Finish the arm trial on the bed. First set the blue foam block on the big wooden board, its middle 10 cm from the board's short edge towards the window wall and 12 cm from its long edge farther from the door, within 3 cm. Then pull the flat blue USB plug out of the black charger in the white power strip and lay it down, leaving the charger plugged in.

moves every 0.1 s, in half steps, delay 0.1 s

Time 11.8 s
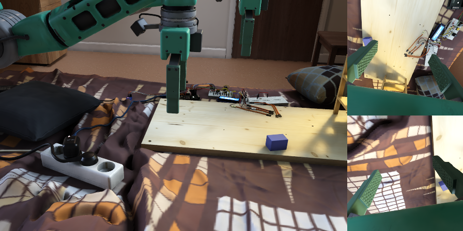C526 R498570411500600500513500599104e411543421 L542563479500600500513500599104e465536520

hold
B498495496
B493484486
B487469473
B482457462
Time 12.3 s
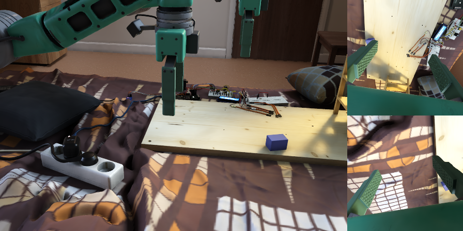C526 R495571407500600500515500599104e409543419 L541563473500600500515500599104e464536517

B479451457
B479452458
B483461466
B489474477
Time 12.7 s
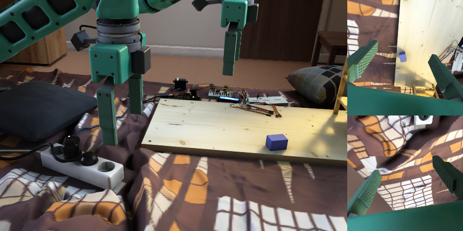C526 R473570379500600500527500596104e391543404 L527563439500600500527500596104e458536494

B495490490
hold
hold
hold
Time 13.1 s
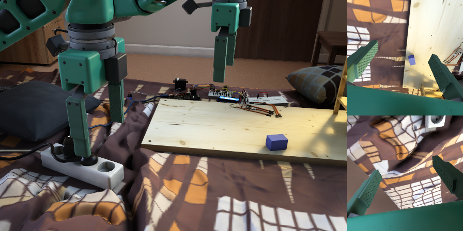C526 R468570374500600500530500596104e384543399 L524563433500600500530500596104e454536486

hold
hold
hold
L501502502500502500472
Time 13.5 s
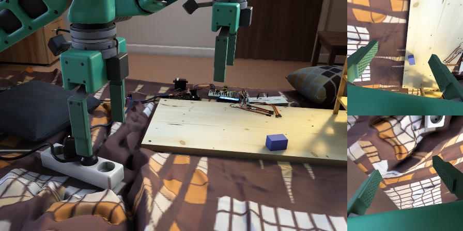C526 R468570374500600500530500596104e384543399 L524563433500600500530500596104e454536487

L508508502500508500500
L517516503500514500500
L531528506500524500500e513500498
L539538507500532500500e514494500
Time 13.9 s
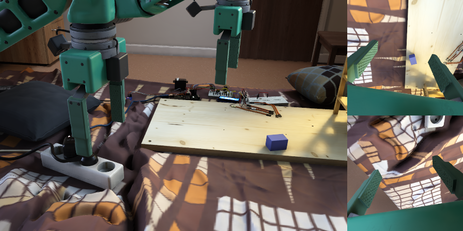C526 R468571374500600500530500596104e384543399 L526566433500600500536500593102e455536486

L544544508500536500500e517498500
L544544508499538498500e521504498
L544546508499540498500e521504498
L546544507499540498500
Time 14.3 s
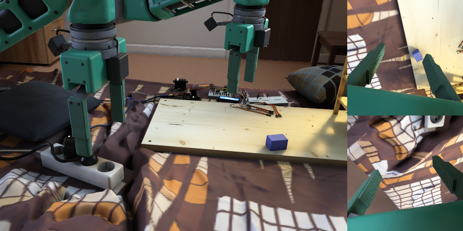C526 R468570374500600500530500596104e384543399 L535574435499600500560500580076e459536486

L547546509499540498500
L547544509499540498500
L546546510500538500500
L546544510500538500500
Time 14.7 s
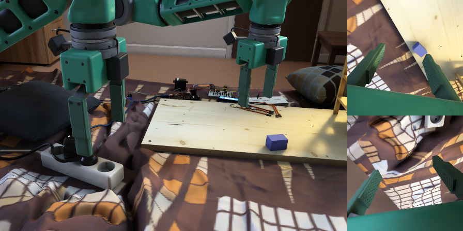C526 R468570374500600500530500596104e384543399 L545584437499600500580500560076e464536485

L546546507499540498500
L546544507499540498500
L544542508499536498500
L542538508499534498500
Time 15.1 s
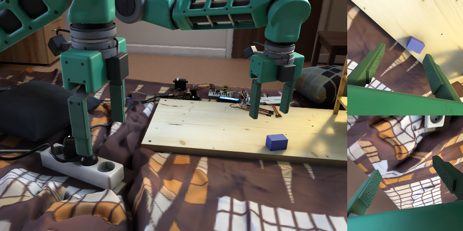C526 R468570374500600500530500596104e384543399 L554593438499600500594501535076e471534484

L531532506499528498500
L519520504501518497500
L511510502501510497500
L503504501
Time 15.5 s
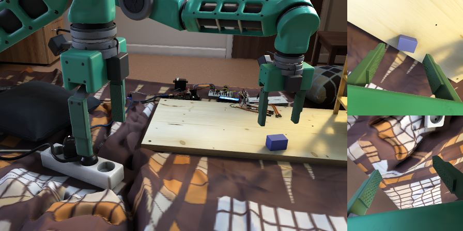C526 R468570374500600500530500596104e384543399 L560599440500600500598500519076e476532483

L500500500500500500500
hold
hold
L503520501
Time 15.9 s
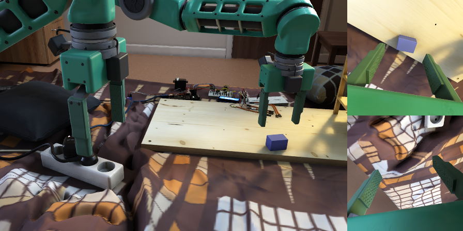C526 R468571374500600500530500596104e384543399 L560599440500600500598500518076e476531483

L504540502500498500500
L502554503
L501552502
L501548502
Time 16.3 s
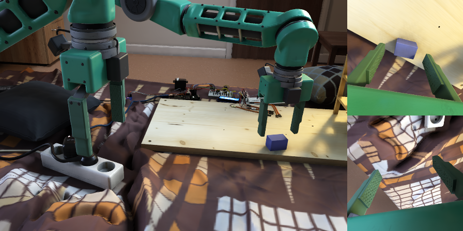C526 R468571374500600500530500596104e384543399 L561607440500600500598500519076e477532483

L500540500
L502522499
hold
hold
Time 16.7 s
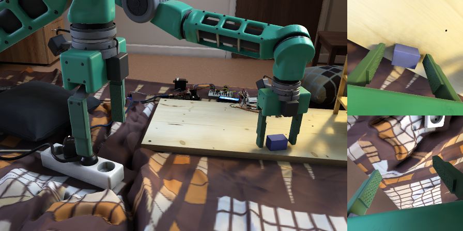C526 R468570374500600500530500596104e384543399 L561614440500600500598500519076e478533482

hold
R500500500500500500460 L500500500500500500460
R500500500500500500460 L500500500500500500460
R500500500500500500460 L500500500500500500460
hold
L500500500500500500463
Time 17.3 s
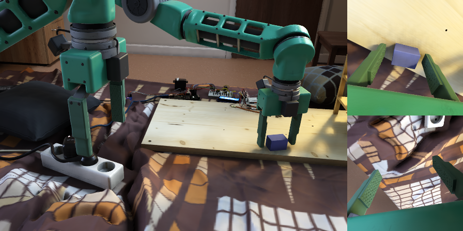C526 R468571374500600500530500596104e384543399 L561614440500600500598500519068e478533482

R500500500500500500460
R500500500500500500460
R500500500500500500465
hold
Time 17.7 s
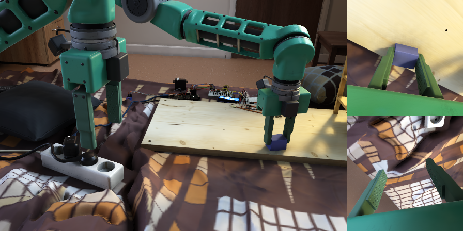C526 R468571374500600500530500596074e384543399 L561614440500600500598500519036e478533482

L500500500500500500497
hold
hold
R499502503500496500500 L500490500
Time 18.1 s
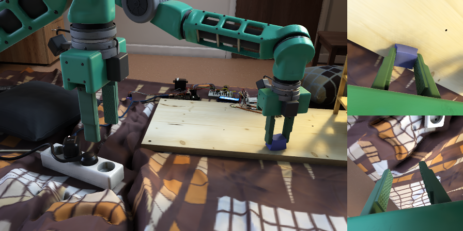C526 R468571374500600500530500596052e384543399 L561614440500600500598500519034e478533482

R497504507502490499500 L500476500
R492506513503482498500e483498504 L491458504e498500501
R488508518502474496500 L476446511e470516516
R486512522504470495500 L454452521
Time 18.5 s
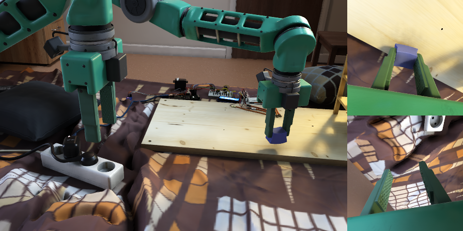C526 R467571376501600501520498598052e382543399 L560608440500600500598500519034e477533483

R484516526504466495500 L429478534
R482512527504464495500 L412494541
R482512527505464497500 L408500543
R484512526505464497500 L408500543
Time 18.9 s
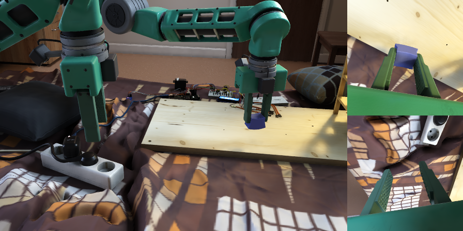C526 R464574381504600505495496600052e377545401 L545603448501600500598499519034e463542490

R486514526504464495500 L412502541
R486514526504464495500 L409502540
R484514526504464495500 L408502543
R484512526504464495500 L408502543
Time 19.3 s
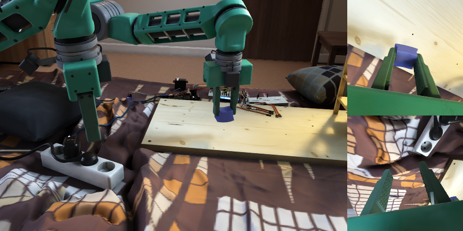C526 R461577386505599509470493595052e371545402 L526602456501600500598499519034e445549499

R484512526505464497500 L410502542
R485512525505464497500e479508502 L419510538e423502540
R484514526504464495500e479512502 L434522531e436500534
R484514526504466495500e479510502 L456538520e455502523
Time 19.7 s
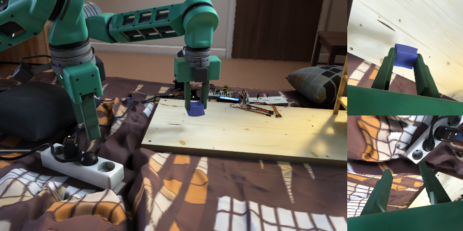C526 R457580392506599513446492584052e366546403 L509604464501600500598499519034e428552508

R486512522504468495500e481504501 L478546510
R489508520505472497500e487506499 L494544502e493506504
R492506513503480498500e493508500 L502532499e500500500
R496502508502488499500 L503520501
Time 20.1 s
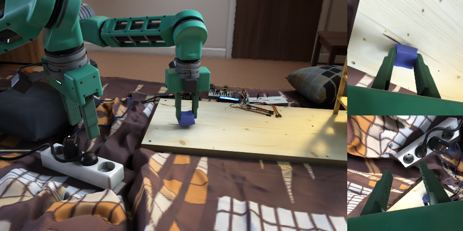C526 R454582396505598517428492569052e362547403 L505612466500600500598500519034e422553511

R498502504500496500500
hold
hold
hold
L498500501500500500522
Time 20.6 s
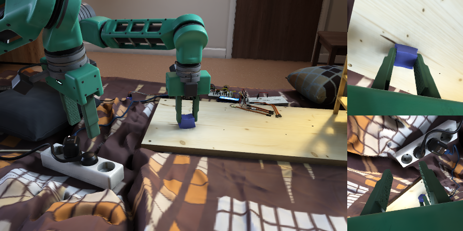C526 R454582397505598518426492567052e362548403 L505614466500600500598500519034e422553511

hold
hold
hold
hold
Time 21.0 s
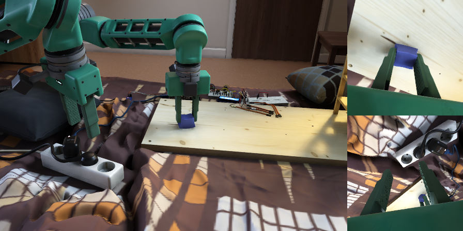C526 R454582397505598518426492567052e362548403 L505614467500600500598500519034e421553511

hold
hold
hold
R499502503500496500500 L500490500
